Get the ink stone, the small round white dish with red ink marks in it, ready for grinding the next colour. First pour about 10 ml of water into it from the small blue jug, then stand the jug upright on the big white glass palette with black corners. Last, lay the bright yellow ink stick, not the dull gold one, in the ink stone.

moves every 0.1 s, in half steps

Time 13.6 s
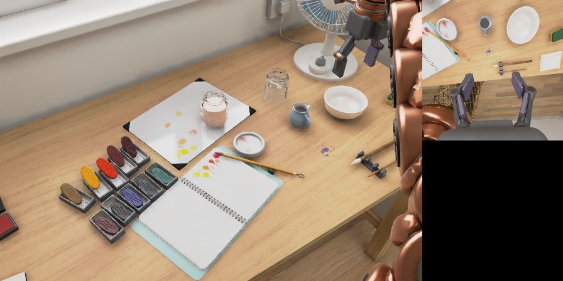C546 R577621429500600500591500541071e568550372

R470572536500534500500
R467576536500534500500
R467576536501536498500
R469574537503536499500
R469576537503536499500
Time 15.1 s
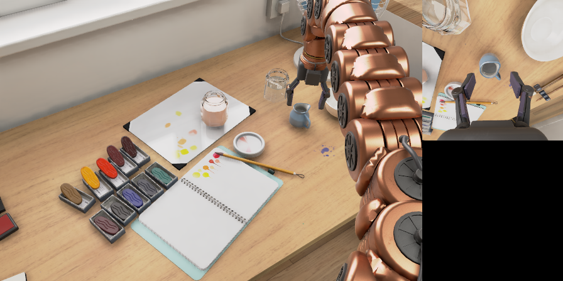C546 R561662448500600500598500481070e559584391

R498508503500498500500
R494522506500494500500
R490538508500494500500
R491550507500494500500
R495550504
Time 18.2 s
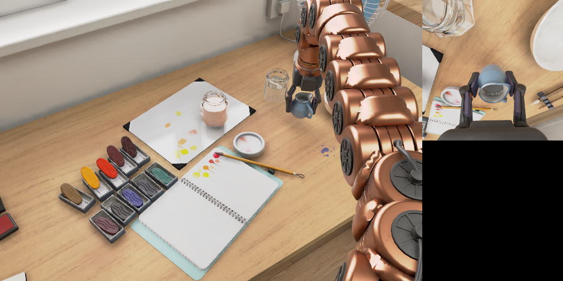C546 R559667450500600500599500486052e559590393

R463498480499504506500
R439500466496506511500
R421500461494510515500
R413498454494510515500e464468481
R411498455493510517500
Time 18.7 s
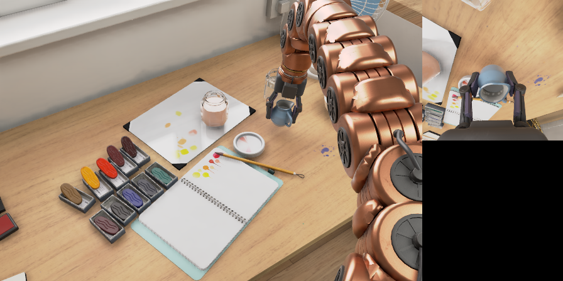C546 R543668441490599498597509479052e551581389

R412498456493510517500
R412498453493510517500
R412498456493510517500
R412498456493510517500
R421502461492510521500
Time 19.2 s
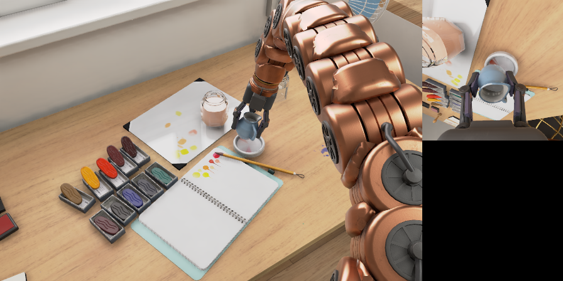C546 R522667431476597494593521470052e539573384

R435504469491508527500
R463504480490504533500
R483502493490500536500
R496498500490500536500
R496496502491500534500
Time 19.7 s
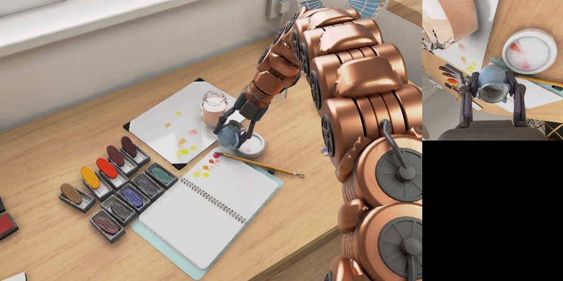C546 R510669425449585488582544463052e546578386

R499494502493500531500
R502494501495500525500
R501496498496500519500
R499500497497500512500
R500500500499500506500
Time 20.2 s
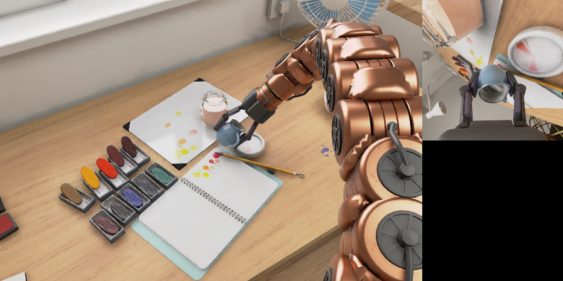C546 R509668425433572484571558461052e555584389

hold
hold
hold
hold
hold
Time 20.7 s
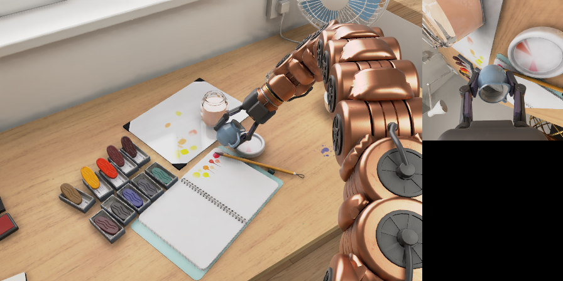C546 R509668425432571484571559461052e556585389

hold
hold
R505496503498500508500
R510496506495500513500
R510496506496500514500
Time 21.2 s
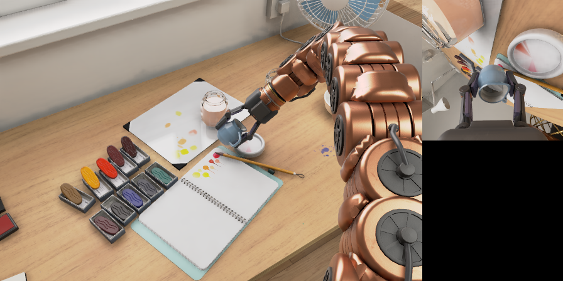C546 R510667425429568483568561459052e559588390

R503498502498500511500
R501500498497500510500
R500500500497500510500
R500500500497500510500
R500498500497500510500
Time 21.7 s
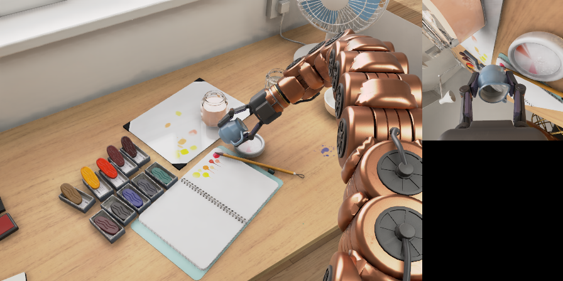C546 R511667426423561481562566458052e563593391

R500496500499500509500
R500496500499500509500
R500498500498500508500
R500498500498500508500
hold
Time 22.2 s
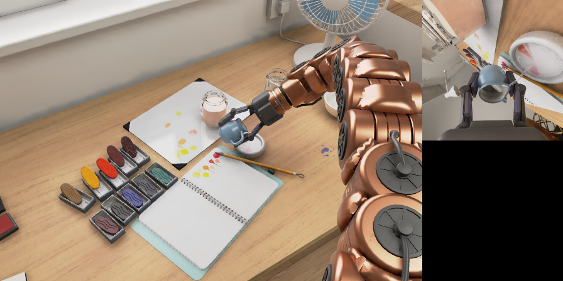C546 R511666426418554480557570457052e566596391

hold
hold
hold
hold
hold
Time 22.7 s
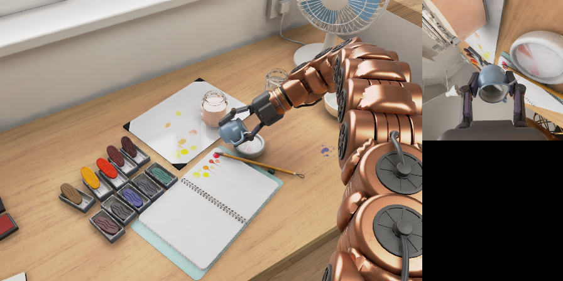C546 R511666426418554480556570457052e566597392

hold
R500500500
hold
hold
hold
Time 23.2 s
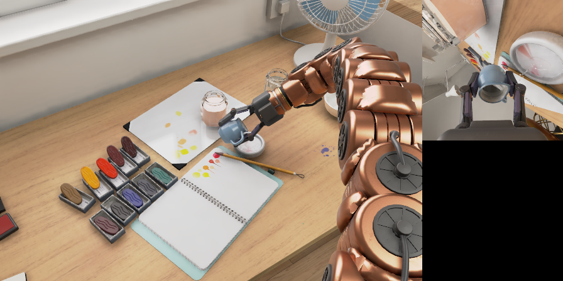C546 R511667426418554480556570457052e566597392

hold
hold
hold
hold
hold
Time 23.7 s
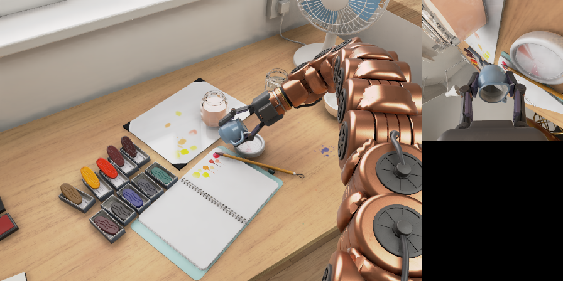C546 R511667426418554480556570457052e566597392

hold
hold
hold
hold
hold
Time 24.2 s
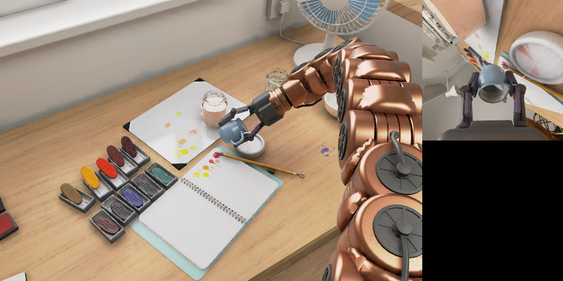C546 R511667426418554480556570457052e566597392

hold
hold
hold
hold
hold
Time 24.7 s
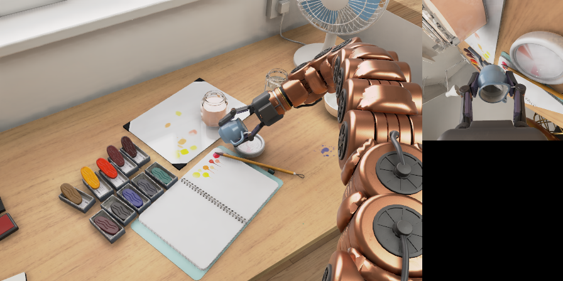C546 R511667426418554480556570457052e566597392

hold
hold
hold
hold
hold
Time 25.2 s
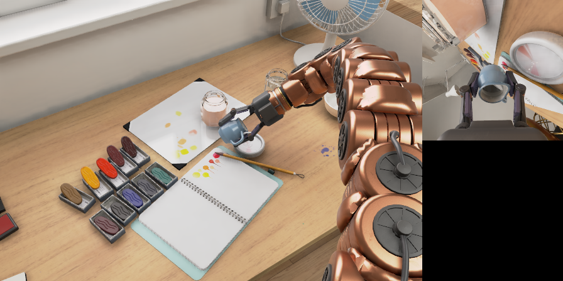C546 R511667426418554480556570457052e566597392

R500500500503500490500
R500502500506500478500
R500502500507500469500
R501504498508500463500
R501506498509500461500
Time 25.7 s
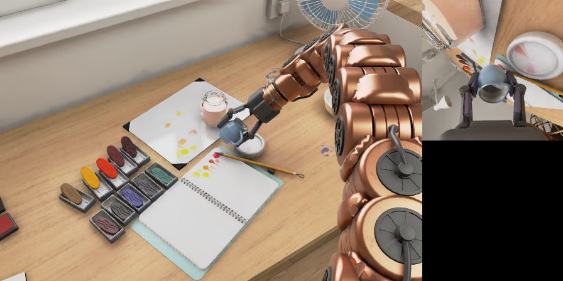C546 R511668426430570484569560460052e558587390

R503504499509498461500
R503500502510498459500
R502496501509500461500
R492492502511498462500
R476494505511492465500e422476475
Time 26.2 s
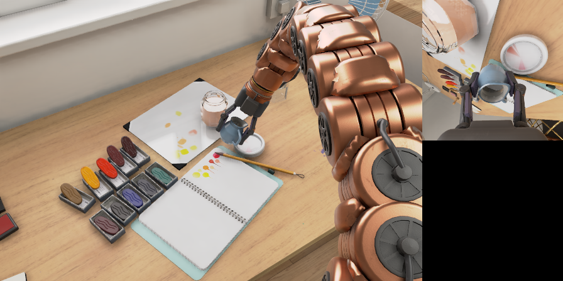C546 R511667426459591490587535465052e541574385

R446498513511484469500
R422500519511478474500
R404500520512476479500
R402502517511474481500
R403500519510474483500
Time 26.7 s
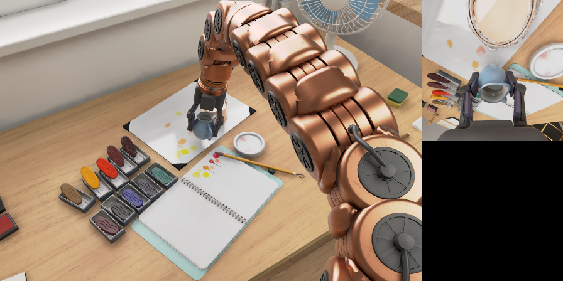C546 R491667431484599494598515485052e519578385

R402502524510474483500
R407510520510476483500
R418518517509478484500
R446530513506486490500
R476540505503494495500
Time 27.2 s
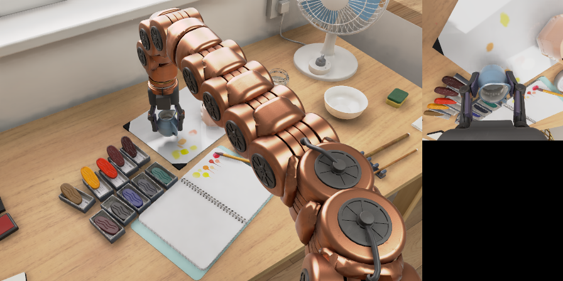C546 R470669435499600499600501505052e500593388

R493532500
R497524498500498500517
hold
hold
hold
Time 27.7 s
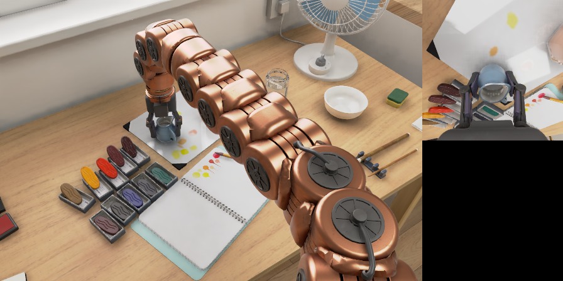C546 R468675436500600500600500507052e498597388

hold
hold
hold
hold
hold
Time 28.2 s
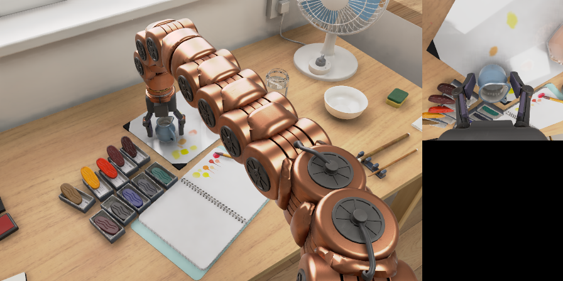C546 R468675436500600500600500507070e498597388

hold
hold
hold
R500478500
R500452500
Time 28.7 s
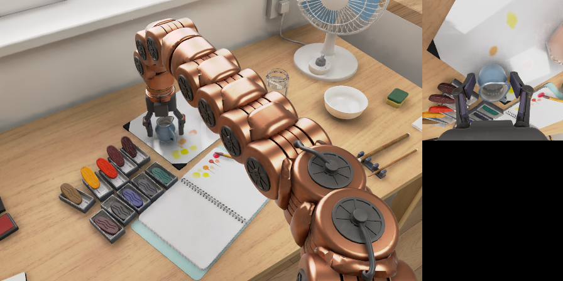C546 R468674436500600500600500507070e498596388

R500424500e504462493
R494414494500496500463e502460492
R468436472500484500500e486468485
R440470448500470500500e471482471
R424494437498462499500
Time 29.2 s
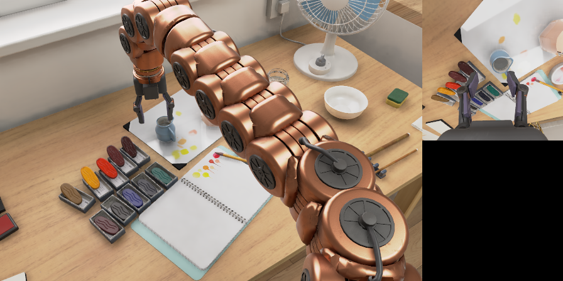C546 R464658432500600501599500515059e496586383

R425500435498460499500
R423504434499460502500e454490464
R424504432499462502500e450482459
R425504435500462500500
R427506434500462500500
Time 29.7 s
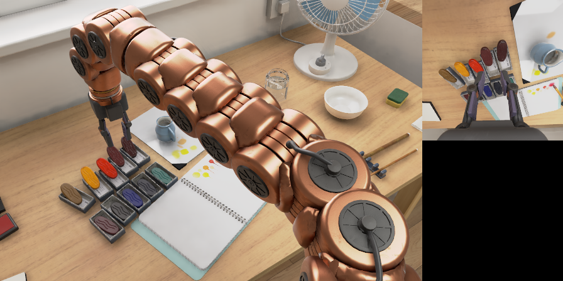C546 R441658413500600501585500552033e483584373

R429504435500462500500
R434504443498466499500e453506470
R451504457497476501500e461490475
R470502473499484502500e476486481
R488500488e491494492
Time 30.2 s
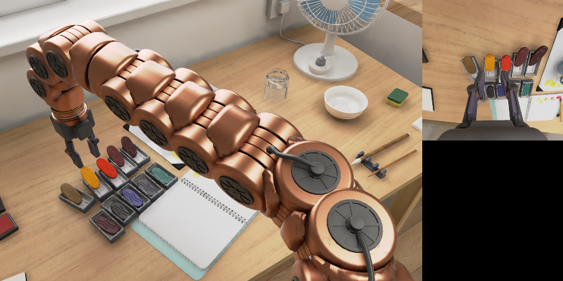C546 R427660400500600500569500572033e472584366

hold
hold
R500498500
hold
hold
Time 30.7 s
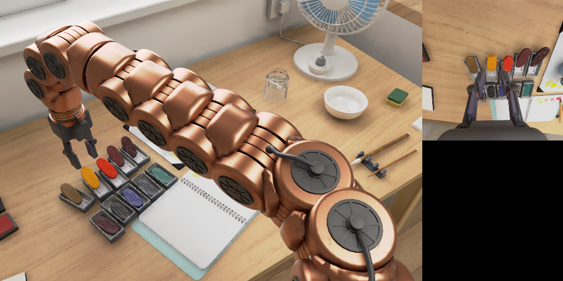C546 R426659400500600500568500574033e472584365

R499520497500508500500
R499540495500514500500
R499548495500514500500
R500548496500510500500
R501540498500506500500
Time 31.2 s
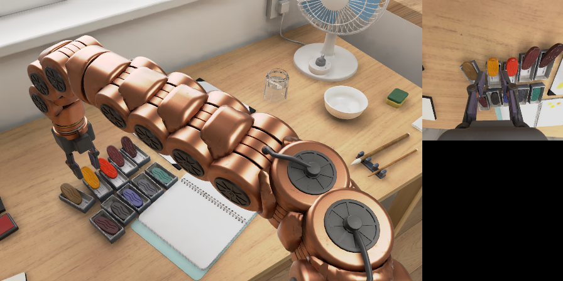C546 R425668399500600500574500568033e470588365

R500528500
R500520500
R498518499
R500510500
R500506500
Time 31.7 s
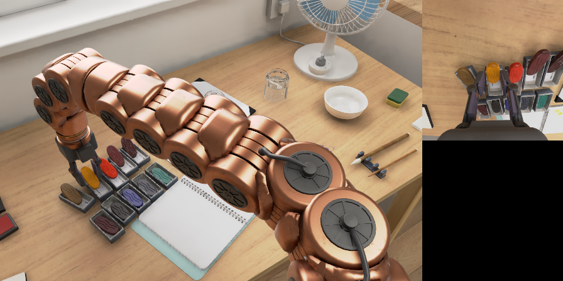C546 R425675399500600500575500566033e470591365

hold
R500502500500500500488
hold
R500500500
hold
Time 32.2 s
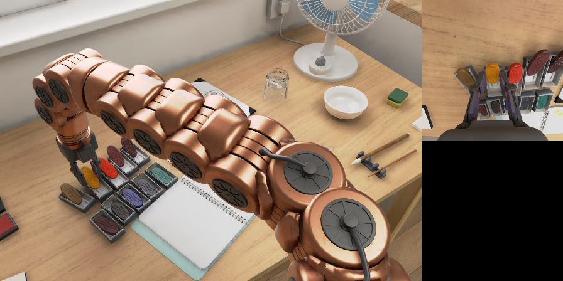C546 R425675399500600500575500566027e470591366

hold
hold
R500498500
R500484500
R500466500
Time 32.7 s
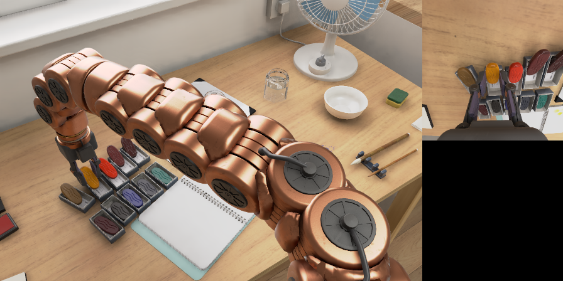C546 R425674399500600500575500566026e470590365

R500448500
R502442501
R502462501e506486501
hold
R500502500
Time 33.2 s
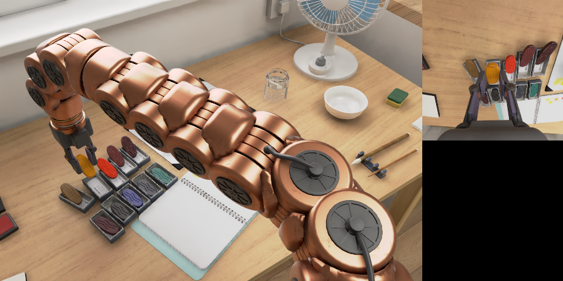C546 R425664399500600500575500566026e471585365

hold
R502498501
R514486508499498497500
R530474515499492497500
R555474532497486494500
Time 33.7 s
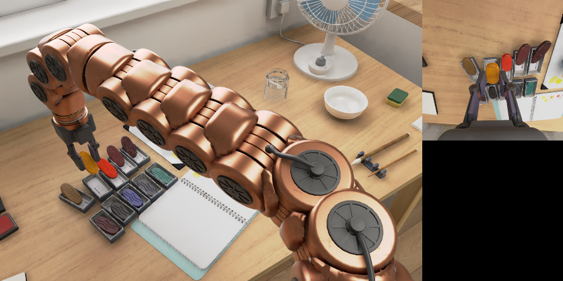C546 R428661400501600500573499568026e473583365

R574480544496480491500
R588484552494476490500e534480534
R592482552495476488500e529474529
R593484550495476485500e523474525
R596486550494474487500e530484527
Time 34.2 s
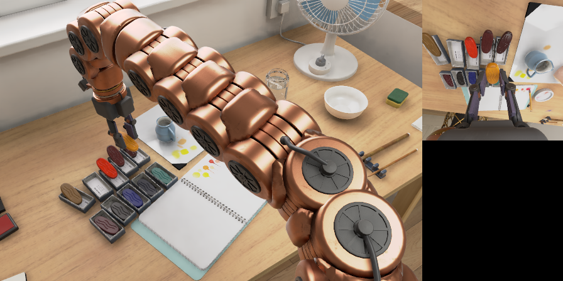C546 R451656413510599496558497582026e482578373

R596488545495474488500e538492527
R599492544496474486500e529484517
R601498538496474486500e527480513
R603502530495474488500e537486512
R606508525495476488500e542496511
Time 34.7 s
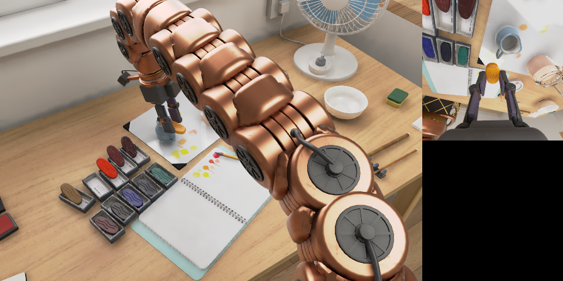C546 R478655423521598495536496593026e492574378

R604514520495476488500
R605520515495474488500
R606520513495474488500
R605520511495476488500
R604522508495476488500
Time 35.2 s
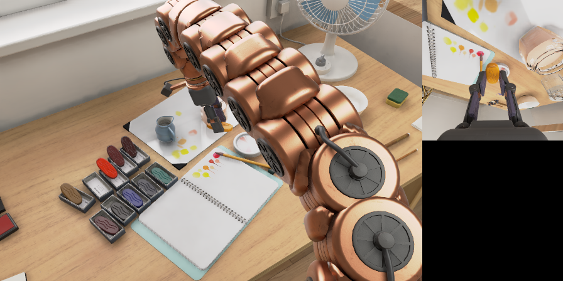C546 R506660427532595497514499599026e503573379

R592528510497478489500
R573536506498482492500
R545536506499490495500
R519528499499496497500
R505518499501498498500
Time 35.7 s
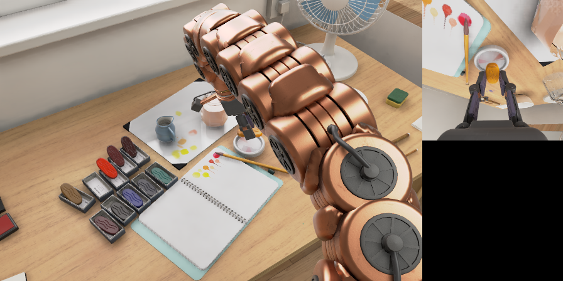C546 R523668429538593499501501600026e509577381

hold
hold
hold
R497518498
R498534496
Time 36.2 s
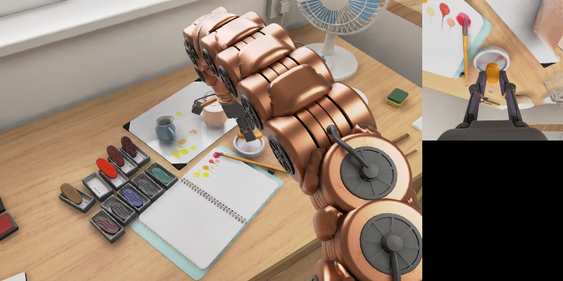C546 R523670429538592499501500600026e509578381

R498534496
R499522497
R500512500
hold
R500500500
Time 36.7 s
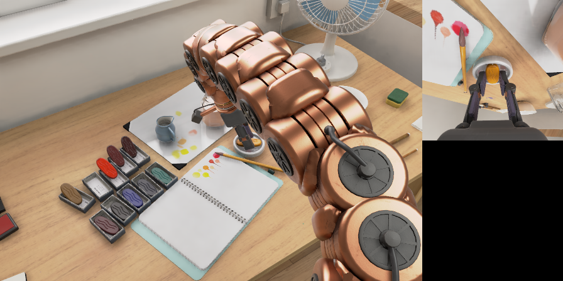C546 R522676428538592499501500600026e509582382

R500502500
hold
R500502500
hold
R500502500
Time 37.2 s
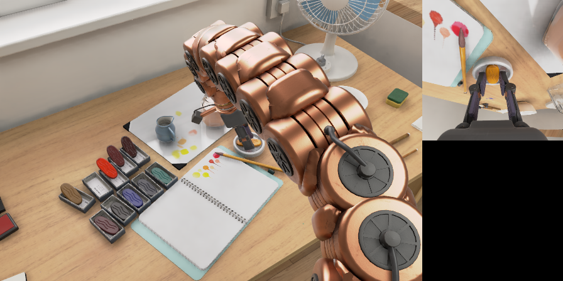C546 R522676428538592500501500600026e509582382

R500502500
R500504500
hold
hold
hold
